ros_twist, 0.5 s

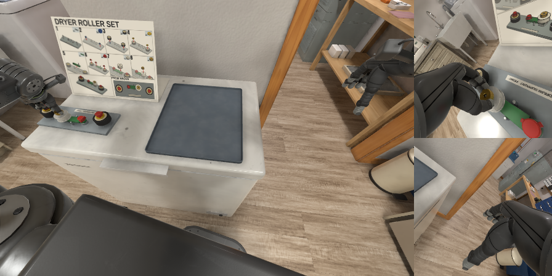R 498 -211 1092, 0 0 -100, 100 0 0, 81, tips 13 -10 103, 18 89 104, 3 89 105, -11 90 102, -24 88 86. L 358 682 919, 0 0 -100, -29 -96 0, 19, tips 13 -24 104, 20 -55 104, 6 -56 105, -8 -34 54, -18 -33 49. Base. Camera 122 23 1321, 56 18 -81, 30 -95 0

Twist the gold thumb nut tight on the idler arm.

right_twist: {linear: {x: -0.001, y: 0.000, z: 0.000}, angular: {x: 0.00, y: 0.00, z: 0.00}}
right_gripper: {position: 0.081}
right_thumb: {thumb_x: 0.000, thumb_y: 0.000, thumb_z: 0.000}
right_index: {index_x: 0.000, index_y: 0.000, index_z: 0.000}
right_middle: {middle_x: 0.000, middle_y: 0.000, middle_z: 0.000}
right_ring: {ring_x: 0.000, ring_y: 0.000, ring_z: 0.000}
right_little: {little_x: 0.000, little_y: 0.000, little_z: 0.000}
left_twist: {linear: {x: -0.002, y: -0.001, z: -0.004}, angular: {x: 0.00, y: 0.01, z: -1.72}}
left_gripper: {position: 0.003}
left_thumb: {thumb_x: -0.002, thumb_y: -0.009, thumb_z: -0.003}
left_index: {index_x: 0.001, index_y: 0.004, index_z: 0.000}
left_middle: {middle_x: -0.001, middle_y: 0.005, middle_z: -0.001}
left_ring: {ring_x: 0.000, ring_y: 0.000, ring_z: -0.006}
left_little: {little_x: 0.001, little_y: 0.000, little_z: -0.006}
cmd_vel: {linear: {x: 0.000, y: 0.000}, angular: {z: 0.000}}
